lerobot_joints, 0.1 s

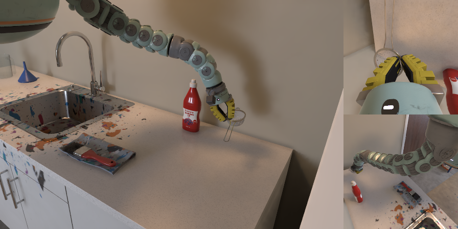R joints 34 19 18 4 20 -18 -92, 482 -481 140, 17 -41 -90, -33 83 -44, 1. Torso joints 861. Camera -323 -785 520, 76 51 -41, 57 -82 2
{"j1.pos": 33.5, "j2.pos": 19.5, "j3.pos": 18.4, "j4.pos": 3.8, "j5.pos": 19.7, "j6.pos": -17.8, "j7.pos": -91.9, "grip.pos": 1, "t1.pos": 861.5}

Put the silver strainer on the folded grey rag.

{"j1.pos": 33.1, "j2.pos": 19.1, "j3.pos": 18.8, "j4.pos": 4.2, "j5.pos": 20.4, "j6.pos": -18.2, "j7.pos": -91.5, "grip.pos": 0, "t1.pos": 861.5}
